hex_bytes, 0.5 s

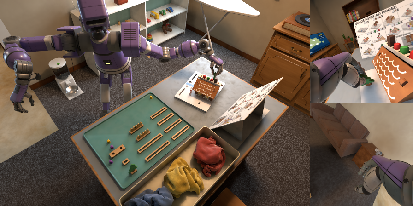R -694 814 675, 0 100 0, -41 0 -91, 34, tips 15 22 125, 24 71 126, 6 71 125, -10 40 66. L 423 907 1053, 4 95 -30, -88 18 44, 3, tips 15 -36 124, 24 -53 125, 6 -56 125, -10 -43 56. Base. Camera 1816, 0 76 65, 100 1 0

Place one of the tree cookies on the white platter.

800800800800800800A608008008008008008008008008008008008008437A28326D27297C0FFF800800800800800800800800800800800800800800800
